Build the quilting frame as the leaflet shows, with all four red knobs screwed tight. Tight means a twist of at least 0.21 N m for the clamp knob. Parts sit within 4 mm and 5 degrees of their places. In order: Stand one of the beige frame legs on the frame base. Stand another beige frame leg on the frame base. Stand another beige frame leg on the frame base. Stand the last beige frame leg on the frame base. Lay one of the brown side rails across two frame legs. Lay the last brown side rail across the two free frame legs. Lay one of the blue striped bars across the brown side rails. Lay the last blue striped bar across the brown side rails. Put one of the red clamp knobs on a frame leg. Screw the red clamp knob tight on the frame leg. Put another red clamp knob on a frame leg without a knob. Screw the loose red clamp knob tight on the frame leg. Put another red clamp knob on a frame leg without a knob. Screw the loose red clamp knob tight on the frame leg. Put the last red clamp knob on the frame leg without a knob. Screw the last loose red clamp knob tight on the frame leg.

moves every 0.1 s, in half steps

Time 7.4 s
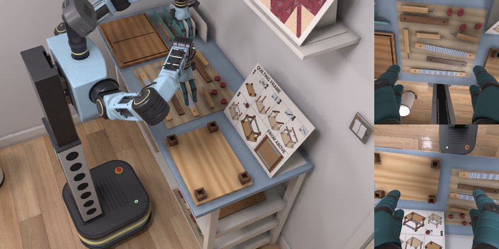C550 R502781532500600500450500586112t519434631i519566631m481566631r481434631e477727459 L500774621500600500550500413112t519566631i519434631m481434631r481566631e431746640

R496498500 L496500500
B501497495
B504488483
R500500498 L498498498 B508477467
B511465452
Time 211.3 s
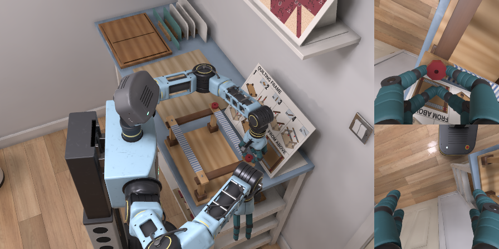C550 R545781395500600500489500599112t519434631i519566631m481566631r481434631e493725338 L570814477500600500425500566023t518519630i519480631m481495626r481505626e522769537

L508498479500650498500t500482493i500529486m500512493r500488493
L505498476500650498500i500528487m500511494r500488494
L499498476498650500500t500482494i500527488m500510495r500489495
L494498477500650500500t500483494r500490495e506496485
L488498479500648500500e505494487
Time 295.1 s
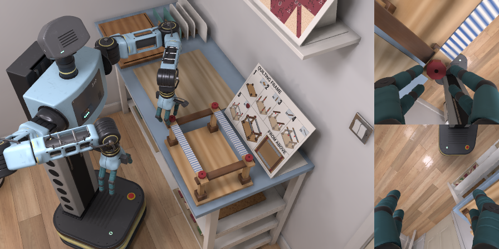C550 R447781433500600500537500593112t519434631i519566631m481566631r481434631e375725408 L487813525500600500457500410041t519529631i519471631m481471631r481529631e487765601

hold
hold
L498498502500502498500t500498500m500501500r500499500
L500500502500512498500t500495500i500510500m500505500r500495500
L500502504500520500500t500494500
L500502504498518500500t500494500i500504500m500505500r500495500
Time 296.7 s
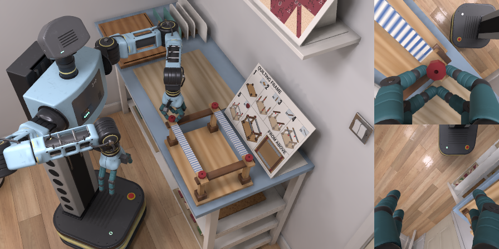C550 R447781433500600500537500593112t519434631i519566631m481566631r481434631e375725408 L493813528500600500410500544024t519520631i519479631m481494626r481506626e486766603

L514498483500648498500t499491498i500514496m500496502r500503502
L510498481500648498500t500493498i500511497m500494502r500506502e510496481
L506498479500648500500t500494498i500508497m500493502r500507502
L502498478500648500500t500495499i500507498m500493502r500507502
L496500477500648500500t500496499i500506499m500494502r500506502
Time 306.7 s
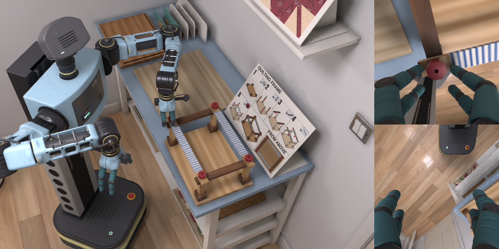C550 R447781433500600500537500593112t519434631i519566631m481566631r481434631e375726408 L487813523500600500516500401042t519529631i519471631m481472631r481528631e488767599

L505498487500404500500
L508498483500368500500
L512498481500354500500e508494481
L516500486500352500500
L519500490500350498500
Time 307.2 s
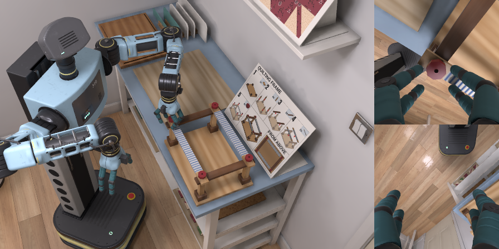C550 R447781433500600500537500593112t519434631i519566631m481566631r481434631e375726408 L489813519500600500584500446042t519529631i519471631m481471631r481529631e490767595

L521500496500350498500
L522498502500350498500
L521498506500350500500e500494504
L521498510500350500500
L518500516500350500500
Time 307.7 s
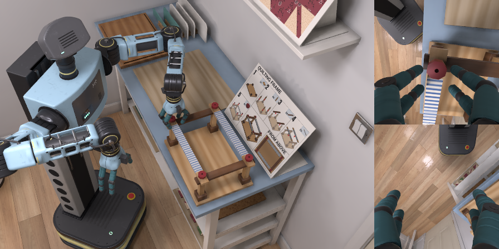C550 R447781433500600500537500593112t519434631i519566631m481566631r481434631e375726408 L494813520500600500580500559042t519529631i519471631m481471631r481529631e490766595

L514500520500352500500
L510500523500352500500
L505498525500350498500e494494521
L499498524500350498500
L493498523500350498500
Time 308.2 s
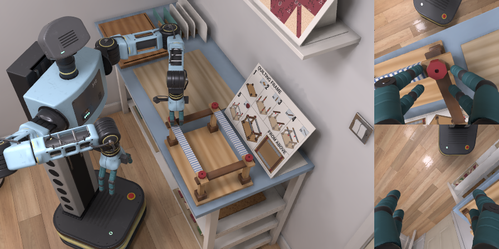C550 R447781433500600500537500593112t519434631i519566631m481566631r481434631e375726408 L496813524500600500484500599042t519529631i519471631m481471631r481529631e488766599

L489500523500350500500
L486500521500350500500
L482500518498350500500e492496517
L478498514498352500500
L475498509500352500500
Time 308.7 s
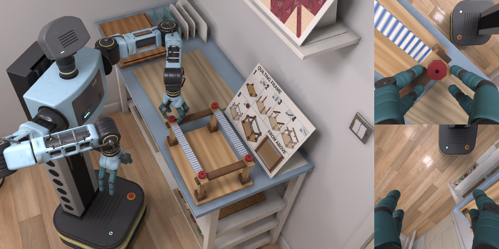C550 R447781433500600500537500593112t519434631i519566631m481566631r481434631e375725408 L493813528500600500405500532042t519529631i519471631m481471631r481529631e486766603

L474500503500350500500
L474500497500350500500
L477500493500350500500e505496492
L479498490500350500500e503492488
L481498486500358500500e507494487
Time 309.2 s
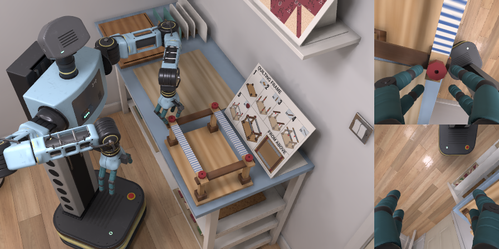C550 R447781433500600500537500593112t519434631i519566631m481566631r481434631e375725408 L488813527500600500428500430042t519529631i519471631m481471631r481529631e486766603

L487500491500398500500e505498489
Le503498494
L496500500500482500500
hold
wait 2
L500498500498502500500t500494499i500506499m500510500r500490500
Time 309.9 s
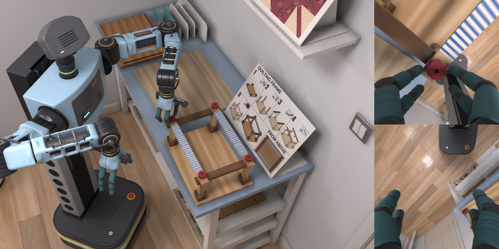C550 R447781433500600500537500593112t519434631i519566631m481566631r481434631e375725408 L487813525500600500456500410042t519529631i519471631m481471631r481529631e487765601

L500500502498504500500
Lt500495500i500505500m500504500r500495500
L498500504500510500500t500496500i500505500m500504500r500496500
L503500506500550500500t500496500i500504500
L509500511500596498500t500496500i500505500
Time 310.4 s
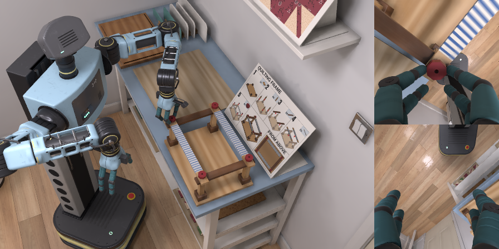C550 R447781433500600500537500593112t519434631i519566631m481566631r481434631e375725408 L487813526500600500448500415028t519522631i519477631m481479631r481520631e487765602

L515500514500630498500t500493498i500512497m500511497r500488497
L519500514500644500500t500484494i500527489m500525489r500475489
L521500510500648500500t500478490i500534482m500531483r500468482e497500506
L522498504500650500500t500482493i500528487m500519490r500482490e500498502
L522498498500650498500t500484494i500524490m500509496r500491496e502496496
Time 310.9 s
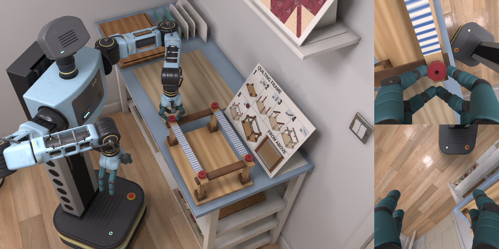C550 R447781433500600500537500593112t519434631i519566631m481566631r481434631e375725408 L491814528500600500400500498024t519520630i519480631m481494626r481505626e486766604

L521498494500650498500t500487496i500519493m500505499r500495499e505500490
L519498488500650500500t500490497i500516495m500502500r500498500e508500485
L516498486500650500500t500491498i500514496m500500501r500500501
L512498481500650500500t500493499i500511497m500498501r500502501
L506498479500650498500t500494499i500508498m500496502r500504502
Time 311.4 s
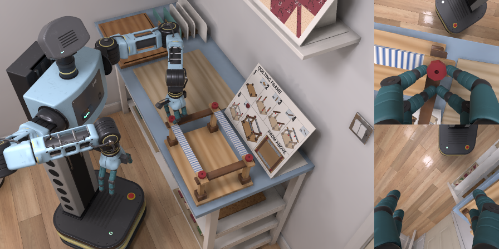C550 R447781433500600500537500593112t519434631i519566631m481566631r481434631e375726408 L495813526500600500453500588025t519521631i519479631m481492628r481507628e487766601

L502498478500648498500t500495499i500507498m500495502r500505502
L496498477500648500500t500496499i500505499m500494502r500506502e511496477
L492500477500648500500i500504499m500495501r500505501
L486500478500650500500t499497499m500496501r500504501
L482500482500650500500i500504499m500497501r500503501
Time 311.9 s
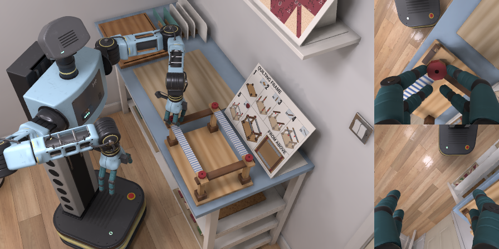C550 R447781433500600500537500593112t519434631i519566631m481566631r481434631e375726408 L495813521500600500556500583027t519521631i519479631m481486630r481513630e489766597

L479498486500650500500i500503499
L477498489500650500500t500496499i500505499m500501500r500499500e505498490
L474498495498650500500t500494499i500507498m500502499r500497499
L474498501500648500500m500503499
L475500505500648500500t500495499m500502499r500498499
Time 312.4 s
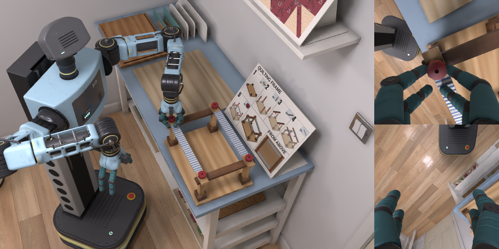C550 R447781433500600500537500593112t519434631i519566631m481566631r481434631e375726408 L491813519500600500599500489026t519521631i519479631m481486630r481513630e490767595

L477500510500648500500t500496499i500506499m500499500r500501500e497500508
L478500516500650500500i500505499
L482498520500650500500t500497499i500504499m500497501r500503501
L486500521500642500500t500498499i500503499m500498500
L490500515500600500500t500499500i500501500m500501500r500499500
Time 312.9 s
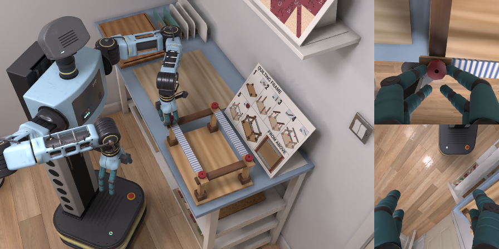C550 R447781433500600500537500593112t519434631i519566631m481566631r481434631e375726408 L487813522500600500537500407027t519521631i519478632m481485630r481514630e489767598

L495500510500554500500t500501500i500499500m500501500r500500499
Lt500503500i500497500m500498500r500502500
Lt500505500i500495500m500495500r500505500
Lt500509500i500491500m500488501r500513501
Lt500506500i500495500m500489501r500513501
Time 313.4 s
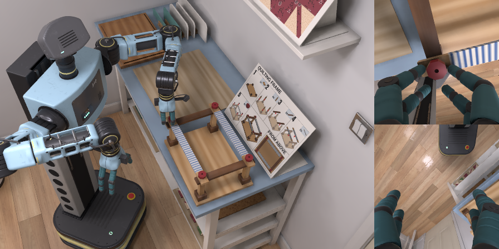C550 R447781433500600500537500593112t519434631i519566631m481566631r481434631e375726408 L486813523500600500514500401034t519525631i519475632m481482630r481517630e488768599

Lt500503500m500491501
Li500500499
Lm500497500r500503500
L498498500500492500500
L501498494500452500500t500499500
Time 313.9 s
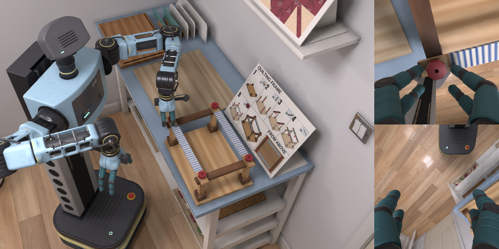C550 R447781433500600500537500593112t519434631i519566631m481566631r481434631e375726408 L487813523500600500515500401043t519530632i519471631m481472631r481528631e488768599

L504498486500404500500e506494485
L508498483500370500500e508490485
L512498481500356500500
L518500486500352500500
L519498490500350500500
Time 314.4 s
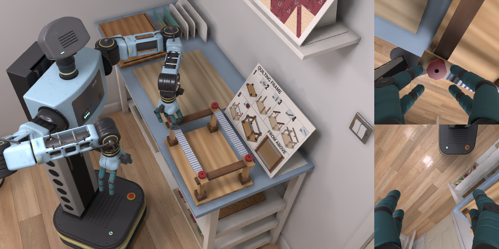C550 R447781433500600500537500593112t519434631i519566631m481566631r481434631e375726408 L489813519500600500584500446042t519529632i519471631m481471631r481529631e490767595

L521500496500350500500
L522500502500350500500
L521500506500350500500e500494504
L521498510500350498500
L516498516500350498500
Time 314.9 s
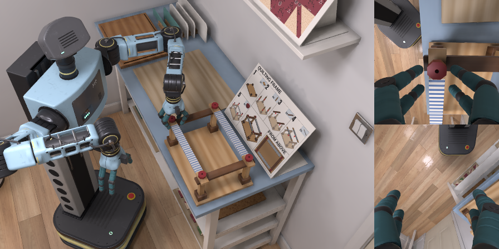C550 R447781433500600500537500593112t519434631i519566631m481566631r481434631e375726408 L494813519500600500587500550042t519529632i519471631m481471631r481529631e490767595

L514498520500352500500
L510500523500352500500
L505500525500352500500e494496521
L499500524500350500500
L495498524498350500500
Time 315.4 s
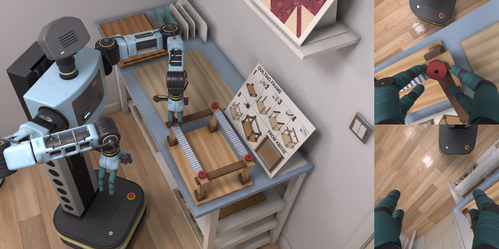C550 R447781433500600500537500593112t519434631i519566631m481566631r481434631e375726408 L496813524500600500496500600042t519529632i519471631m481471631r481529631e488766599

L489500523498350500500
L486500521500350500500
L482500518500350500500e494494515
L478498514500350500500
L477498510500352500500
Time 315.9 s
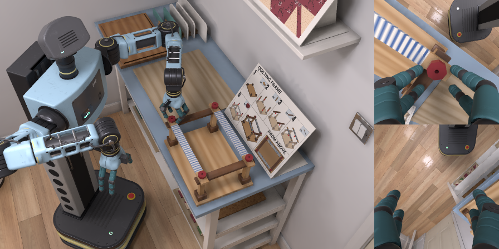C550 R447781433500600500537500593112t519434631i519566631m481566631r481434631e375726408 L493813527501600500409501542042t519529632i519471631m481471631r481529631e486766603

L474500503500352502500
L474500499500352502500
L475500493500350500500e505498494
L479498490500350500500e507494489
L481498486500358500500e507494487
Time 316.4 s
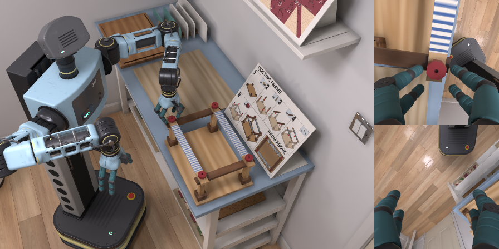C550 R447781433500600500537500593112t519434631i519566631m481566631r481434631e375725408 L488813527500600500421500439042t519529632i519471631m481471631r481529631e486766603

L487498489500398500500e505498489
Le503496494
hold
hold
hold
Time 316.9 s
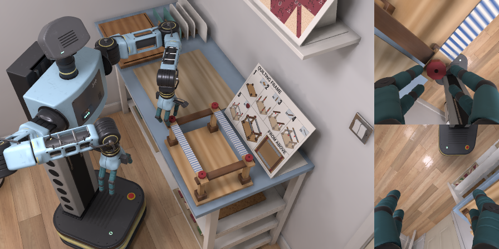C550 R447781433500600500537500593112t519434631i519566631m481566631r481434631e375726408 L487813525500600500455500411042t519529632i519471631m481471631r481529631e487765602

L498500502
L498500502500496500500t500488499i500511500m500512500r500489500
L498502500500488500500r500488500
L498502500498484500500t500495499i500505500m500505500r500495500
Lt500492497i500512496m500512496r500488496
Lt500480491i500530486m500528486r500472486
